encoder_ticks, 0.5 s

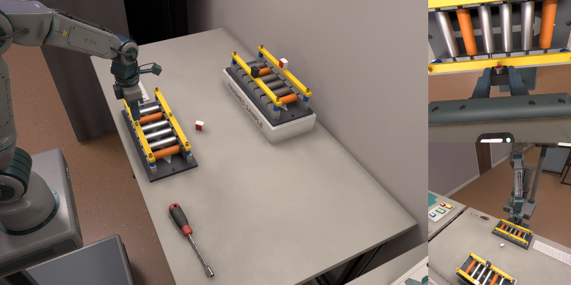R joints 11 10 36 120 -8 52 29, 424 142 135, 0 0 -100, 0 -100 0, 27. Torso joints 478. Base. Camera 313 -698 843, 29 63 -72, 91 -41 1
2175,2167,2454,3416,1960,2634,2376,27,478,0,0,2048

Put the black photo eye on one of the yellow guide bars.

2189,2192,2481,3443,1925,2584,2409,0,478,0,0,2048
